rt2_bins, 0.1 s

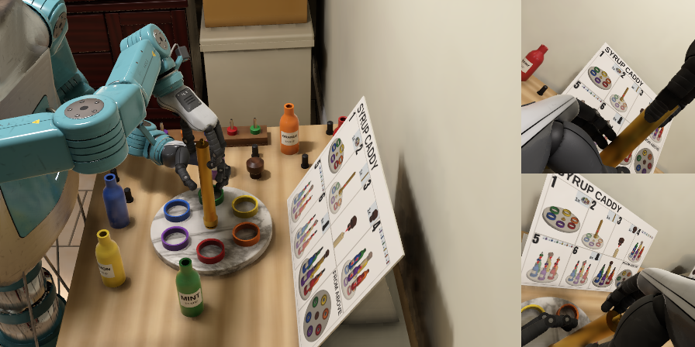R 419 116 208, 0 0 -100, 88 -47 0, 44, tips 15 17 124, 21 77 126, 4 76 126. L 416 120 133, 48 -87 -5, -87 -48 0, 36, tips 15 -21 124, 21 -72 125, 4 -72 125. Base. Camera 789 -874 1026, -20 74 -64, 97 23 -4

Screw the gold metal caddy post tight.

0 128 128 128 128 128 161 137 128 128 128 128 128 128 128 128 128 128 128 128 128 128 128 159 128 128 128 128 128 128 128 128 128 128 128 128
